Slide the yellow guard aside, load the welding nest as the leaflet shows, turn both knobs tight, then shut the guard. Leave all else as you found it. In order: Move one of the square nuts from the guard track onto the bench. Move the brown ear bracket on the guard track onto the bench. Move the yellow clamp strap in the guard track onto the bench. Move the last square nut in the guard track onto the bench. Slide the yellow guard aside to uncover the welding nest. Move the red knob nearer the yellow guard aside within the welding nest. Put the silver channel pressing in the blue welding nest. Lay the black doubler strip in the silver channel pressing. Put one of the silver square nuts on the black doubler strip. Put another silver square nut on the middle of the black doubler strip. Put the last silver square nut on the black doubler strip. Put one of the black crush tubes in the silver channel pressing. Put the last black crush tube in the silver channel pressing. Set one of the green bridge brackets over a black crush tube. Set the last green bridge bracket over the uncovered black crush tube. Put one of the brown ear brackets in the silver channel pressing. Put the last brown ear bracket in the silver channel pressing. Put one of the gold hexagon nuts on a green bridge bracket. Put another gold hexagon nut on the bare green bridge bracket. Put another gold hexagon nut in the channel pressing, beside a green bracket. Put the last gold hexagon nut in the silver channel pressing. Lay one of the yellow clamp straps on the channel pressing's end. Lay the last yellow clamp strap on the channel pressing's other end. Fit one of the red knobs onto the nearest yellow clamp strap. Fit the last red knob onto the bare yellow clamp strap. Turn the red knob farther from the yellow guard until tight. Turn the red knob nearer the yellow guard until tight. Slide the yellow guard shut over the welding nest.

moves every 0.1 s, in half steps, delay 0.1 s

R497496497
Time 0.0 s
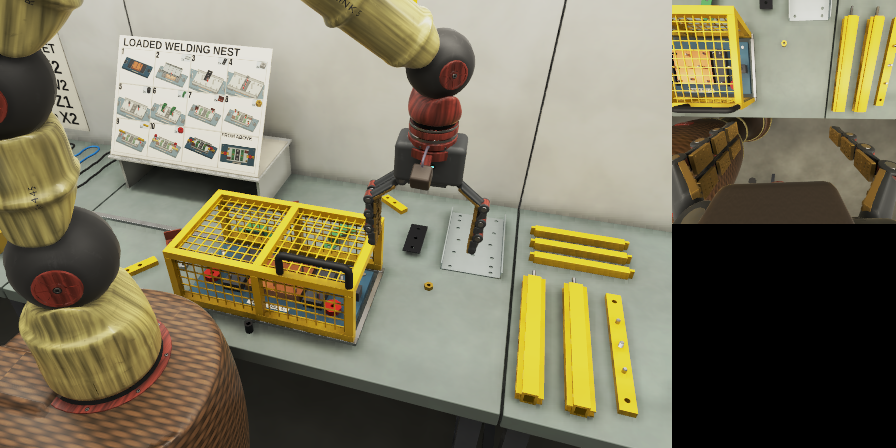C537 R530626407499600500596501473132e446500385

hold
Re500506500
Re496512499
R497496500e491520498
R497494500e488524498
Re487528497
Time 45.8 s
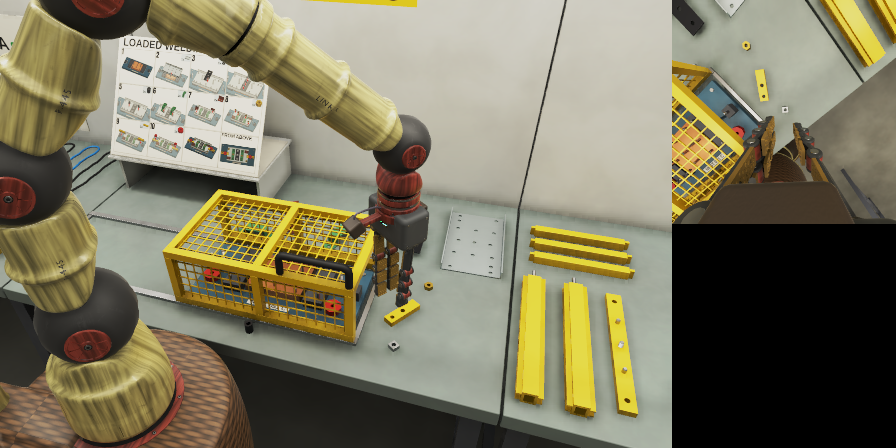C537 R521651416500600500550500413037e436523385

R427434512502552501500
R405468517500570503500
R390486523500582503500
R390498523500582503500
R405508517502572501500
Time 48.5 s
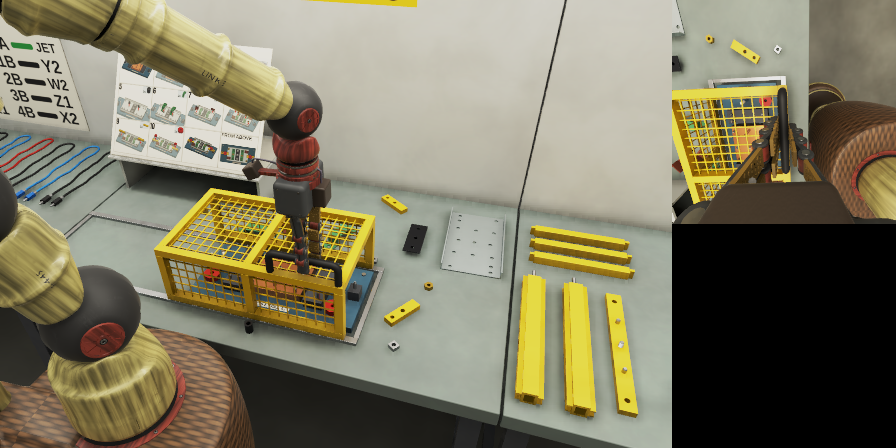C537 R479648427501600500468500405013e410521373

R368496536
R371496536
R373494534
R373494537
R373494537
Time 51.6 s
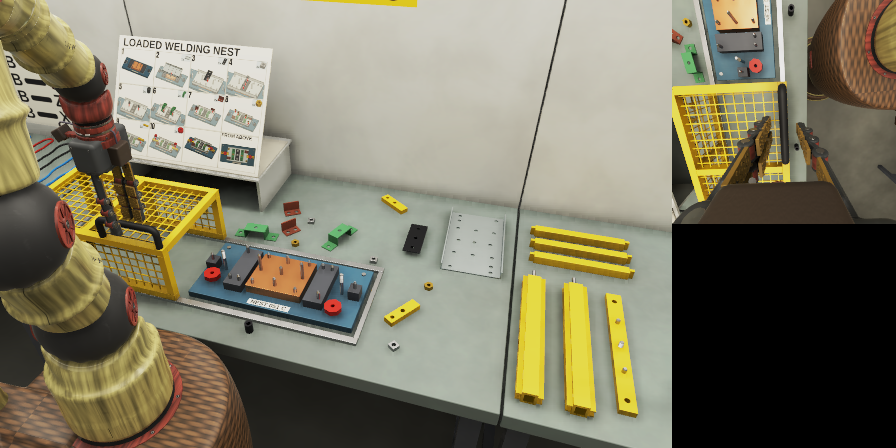C537 R398643454500600500468500405040e416521367

R576472511500500500496
R604488516
R612508518
R599532515
R579562511
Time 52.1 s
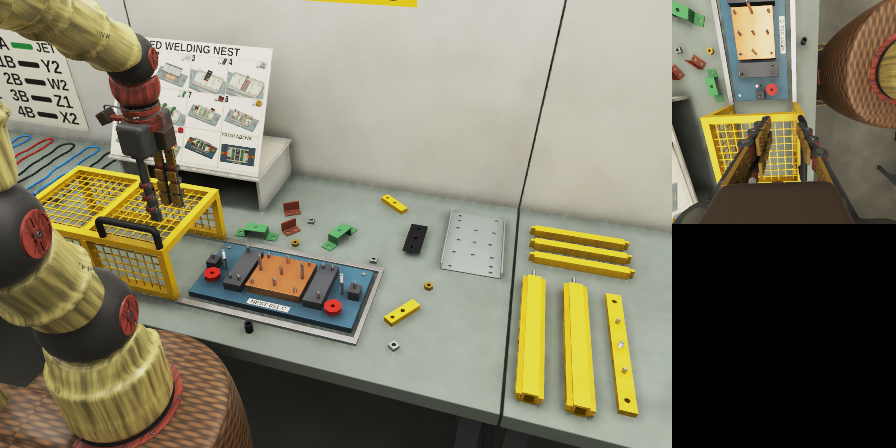C537 R420640458498600500468499405040e414521366

R559592507
R546614504501500496500
R533624501
R523614501
R514594499
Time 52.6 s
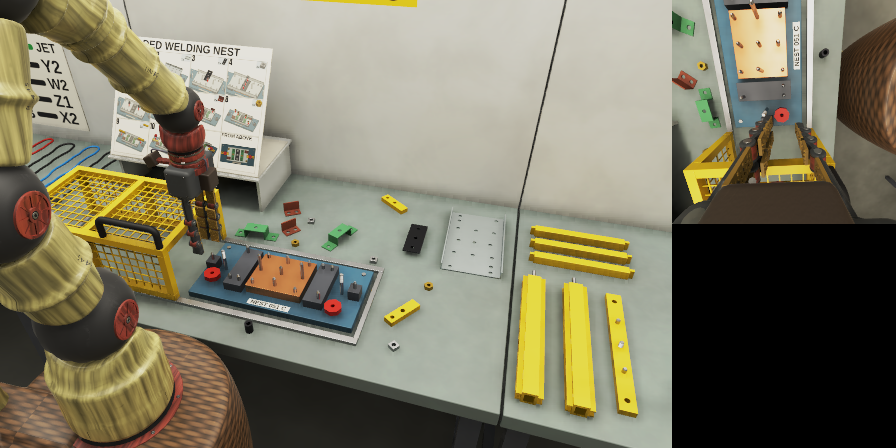C537 R432666460499600499468499405036e416523385

R510560498
R505528497
hold
hold
R500498497
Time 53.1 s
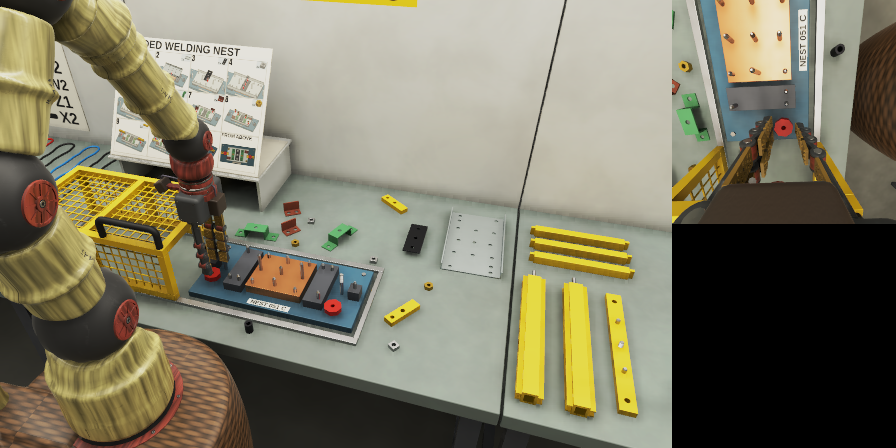C537 R433676460500600500468500405036e419526396

R501498498500500500464
R501498498
hold
hold
hold
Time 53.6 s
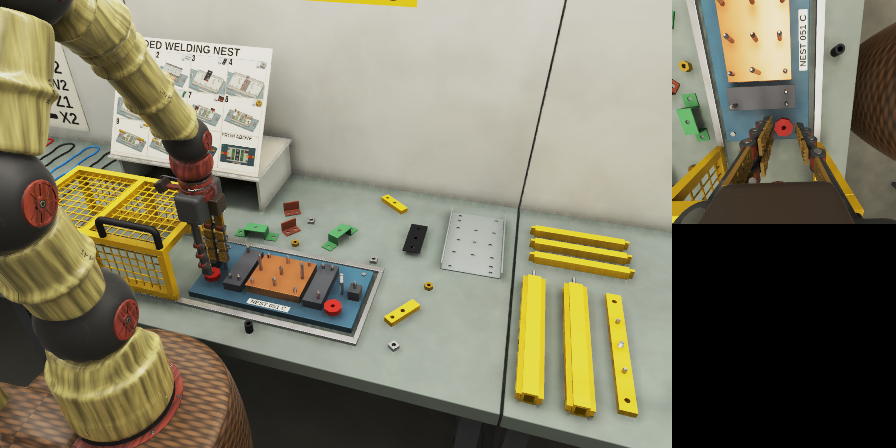C537 R433677460500600500468500405034e419526396

hold
hold
hold
hold
hold
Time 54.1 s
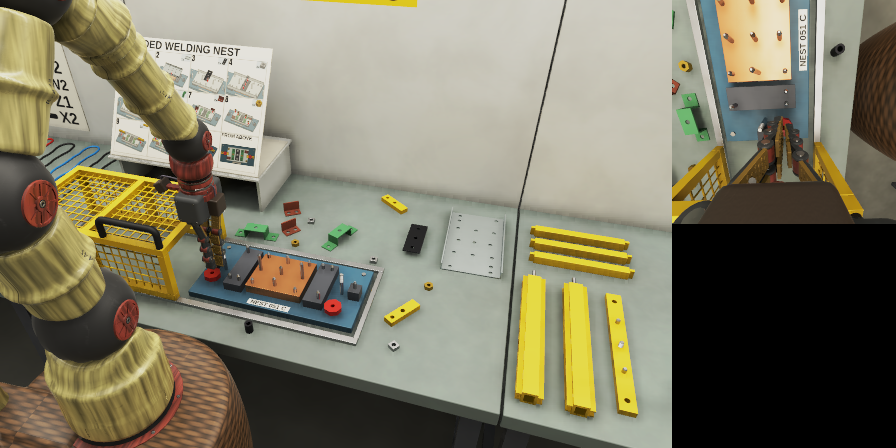C537 R433677460500600500468500405000e419526396

R500500497
R494514501
R489528504
R492530504
R497524500
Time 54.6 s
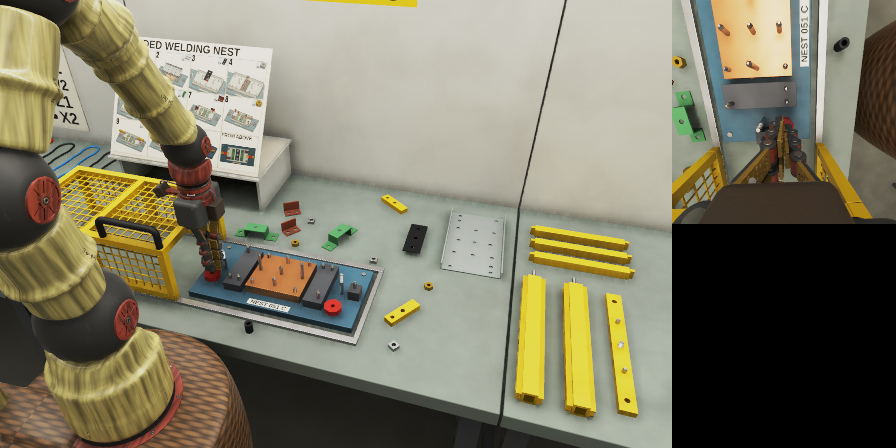C537 R432680461500600499468499405000e419527399

R500512497
R499502494
R496504486
R494504476
R491504467500500500500
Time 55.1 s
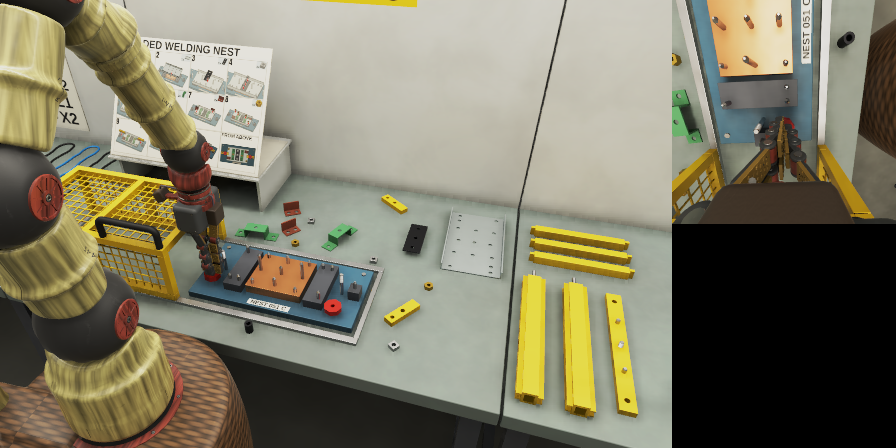C537 R431682460500600500468500405000e419528400

R491504464
R491504464
R492502472
R496498483
hold
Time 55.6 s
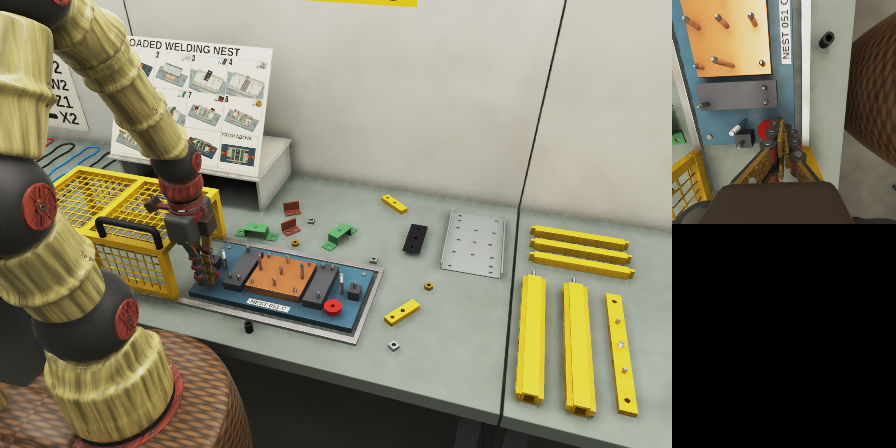C537 R429683453500600500468500405000e418527396

R501488496
R501478496500500500536
R501470496
R501470498
R501474498
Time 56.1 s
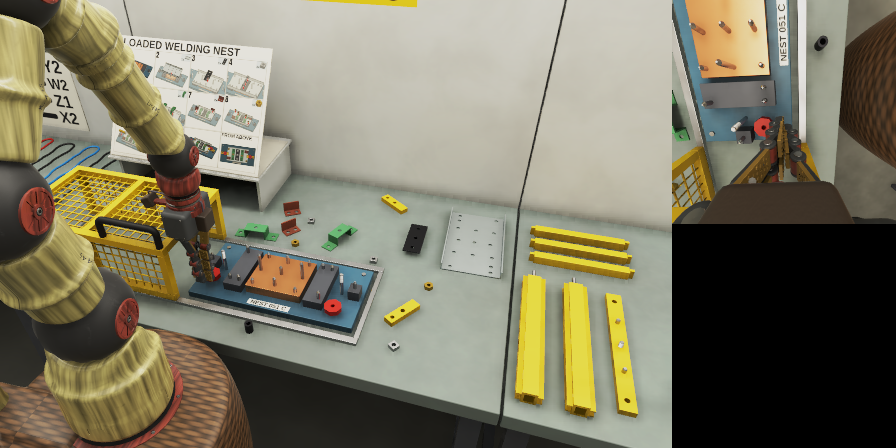C537 R429679453500600500468500405000e417526391

R501480498
R501486498
hold
hold
hold
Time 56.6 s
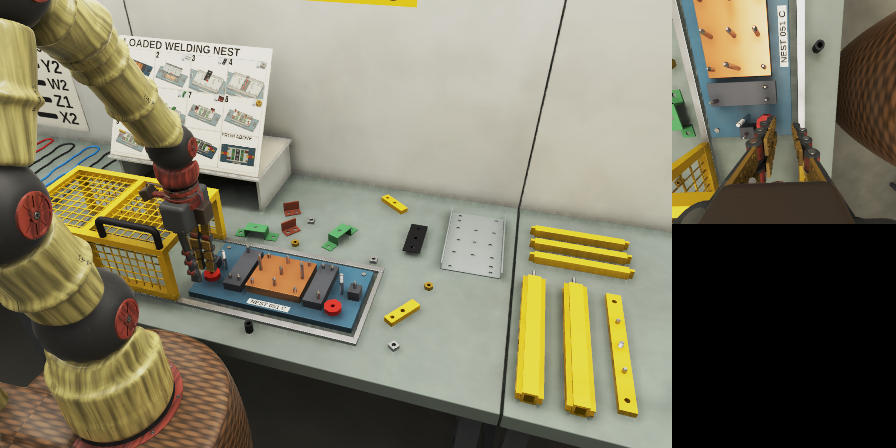C537 R429676453500600500468500405029e417525389

hold
hold
R503466497500492500505
R504430498500484500500
R506396499502474501500
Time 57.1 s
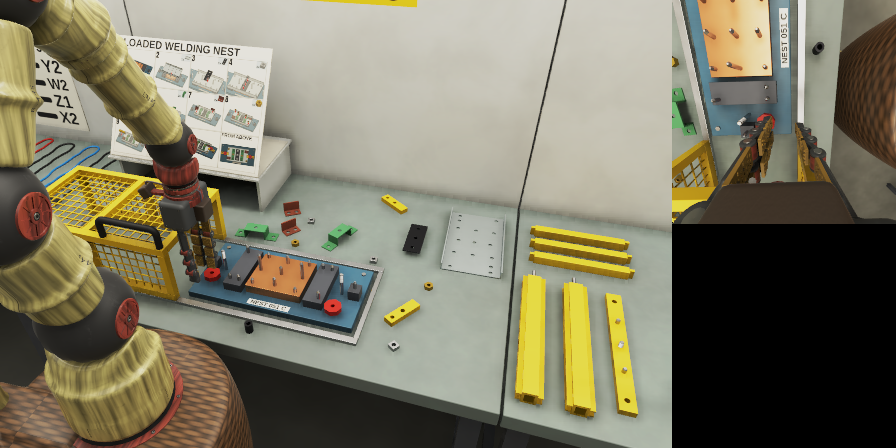C537 R429672453500600500471500404036e416525387

R504388498499464502500
R504406501499452502500
R506436502499442502500
R509468502499434502500
R510484503499428502500
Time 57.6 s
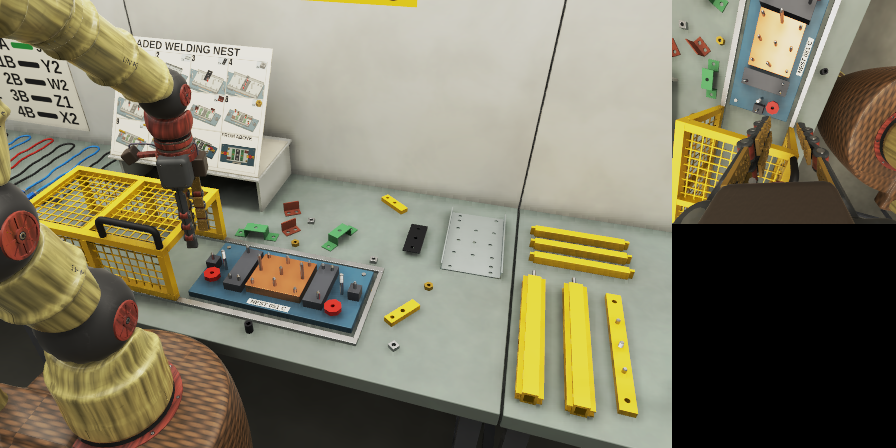C537 R430651454499600501509501400041e413521371

R510496501499426502500
R510498501500426500500
R508500499500426500500
R507500501502426501500
R509508502502428501500
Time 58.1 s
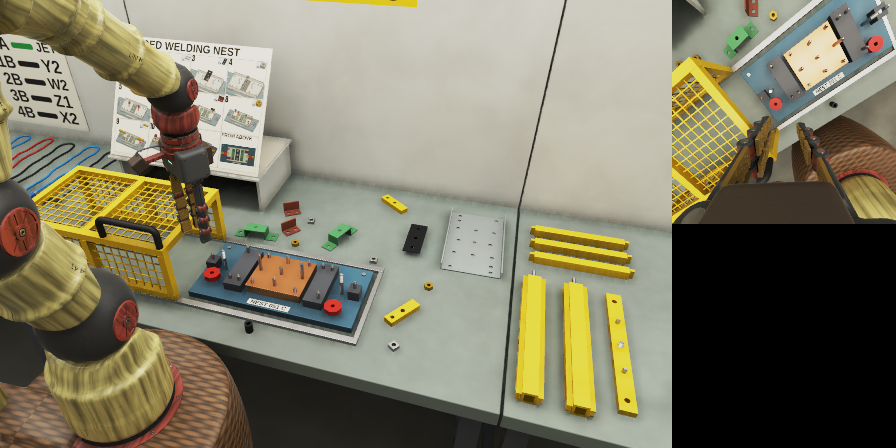C537 R432651455498600499568501426041e413521372

R509516502502428501500
R510522501502426501500
R509524502502426501500
R507526501502426501500
R507528501502426501500
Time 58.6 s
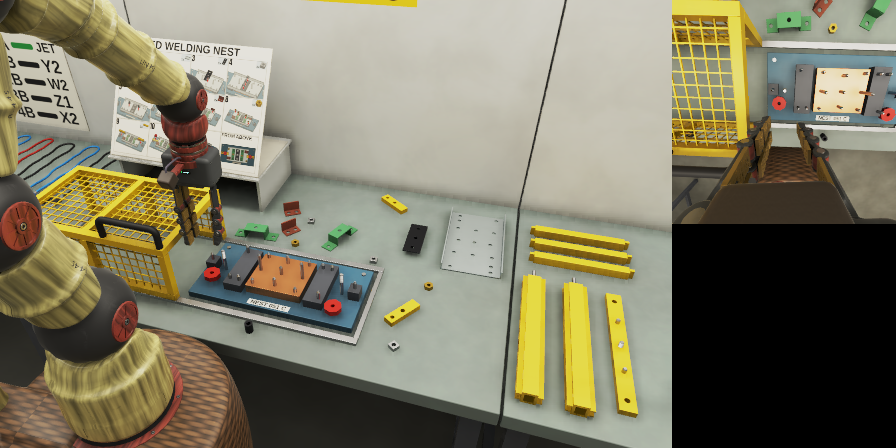C537 R434656456497600499598503481041e415522377

R508530499503426503500
R509528502503428503500
R510528501503428503500
R509528502503426503500
R507528501503426503500
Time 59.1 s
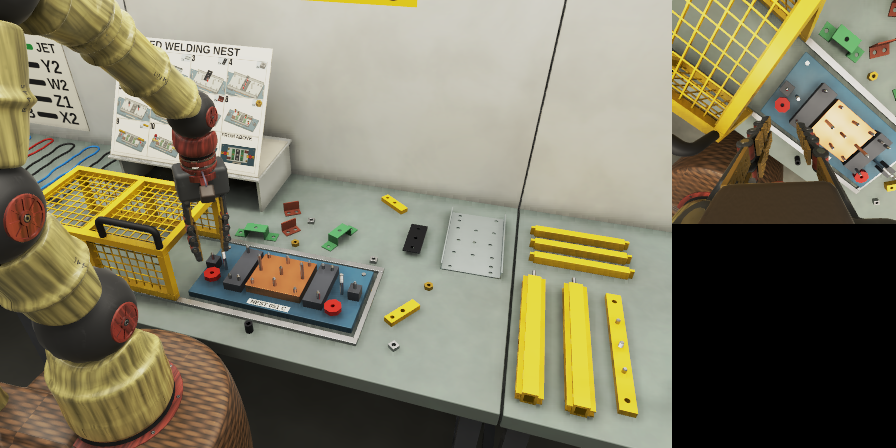C537 R436665456495600498586505550041e417523386

R507528501504426501500
R508530499504426501500
R508530499503428503500
R507530501503440503500
R506526502503454503500
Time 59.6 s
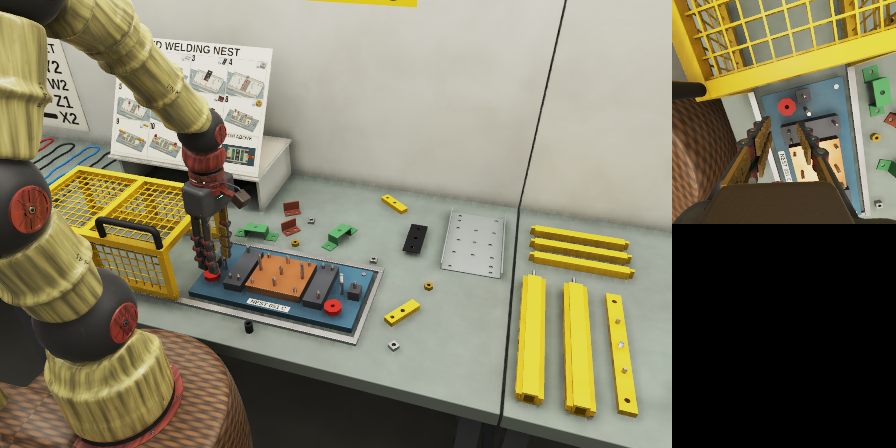C537 R438673457494600497541505591041e420526394

R504516501503472500500
R503504497
hold
hold
hold
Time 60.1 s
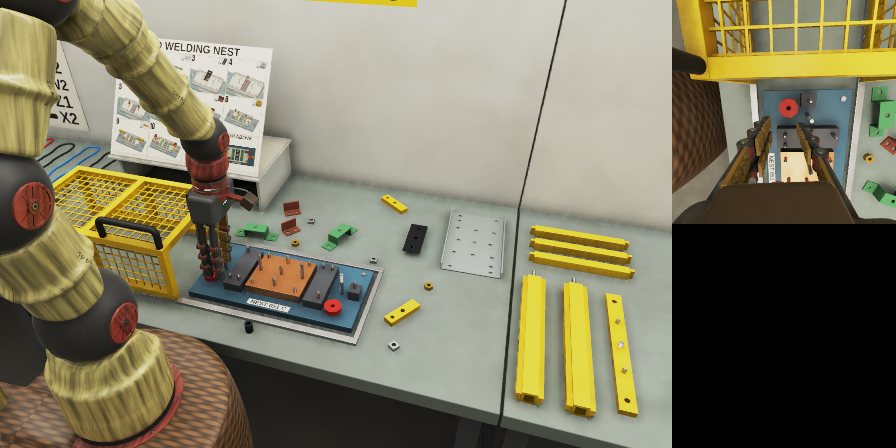C537 R438675457495600497530504595041e421526395

R497494500500516500497
R493490502500532500500
R490490502500550500500
R487494503500562500500
R486498504500568500500
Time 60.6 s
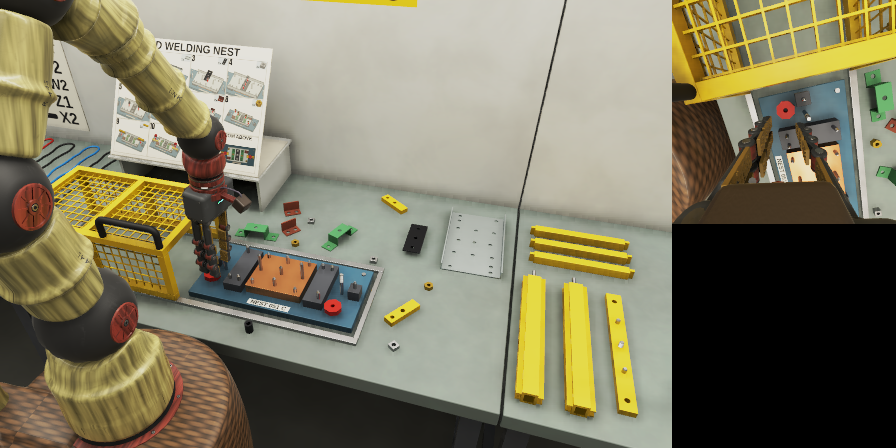C537 R436674458495600499558504581038e420526394

R488500505502568501500
R486502504502568501500
R487502503502568501500
R487502503500558503500
R492500501500544503500
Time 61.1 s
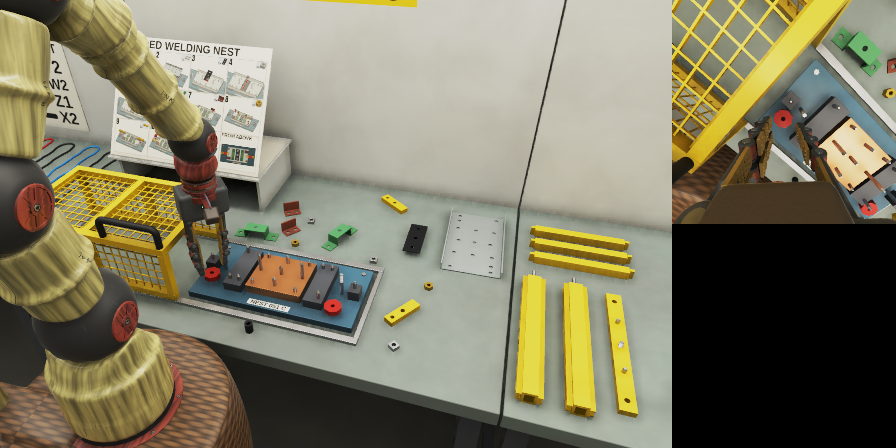C537 R433675460495600502591504540038e419526394

R497498500500524500500
R500498500500510500500
hold
hold
hold
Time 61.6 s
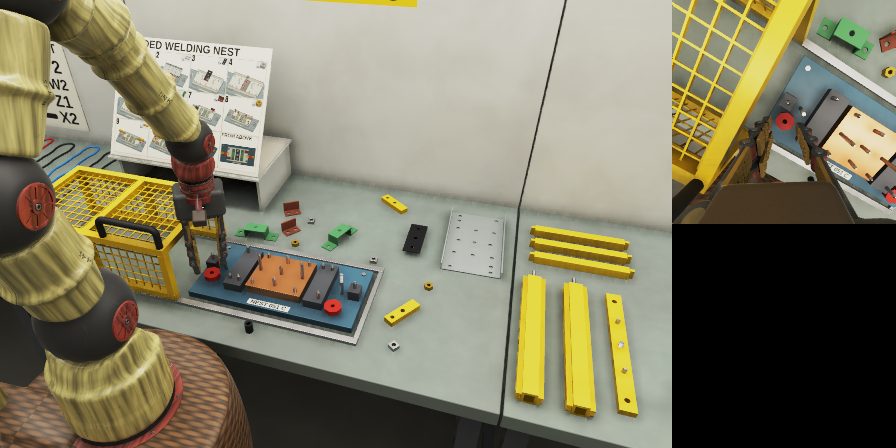C537 R432676460495600503597504526038e419526394

R503518497
R503538497500498500500
R503544497
R502532501
R500518497
hold
